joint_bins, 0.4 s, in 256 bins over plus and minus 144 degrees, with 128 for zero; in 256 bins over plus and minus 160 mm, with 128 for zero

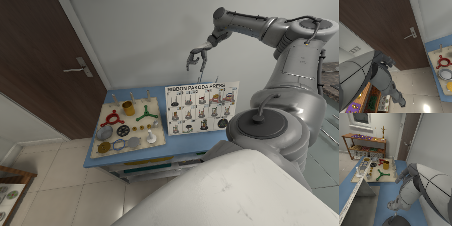R joints 60 94 -61 78 143 -76 -40, 546 -531 288, -27 31 -91, 74 68 1, 42, tips 12 11 134, 16 91 136, 7 47 80, -11 44 71. L joints 62 69 -19 124 75 -106 57, 582 313 465, 0 0 -100, -100 0 0, 104, tips 9 10 133, 25 -112 135, 7 -113 135, -11 -113 131. Torso joints 748. Base. Head -35 50. Camera 117 -45 641, 52 -36 -77, -57 -82 0

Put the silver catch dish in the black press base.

129 123 129 141 121 136 131 162 126 117 127 128 139 127 128 128 128 128 128 128 128 128 128 128 128 128 128 255 128 128 128 128 128 128 128 128 128 128 128 128 128 128 128 128 128 128
